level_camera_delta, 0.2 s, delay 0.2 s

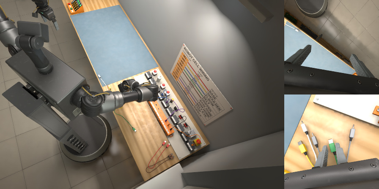R 28 1332 700, 20 90 39, 89 0 -46, 22. L -547 919 982, 0 100 0, -81 0 59, 110. Base. Camera 1360, 10 89 44, 99 -11 0

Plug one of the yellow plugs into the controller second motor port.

R500462500500500500500 L500500500 B500500500
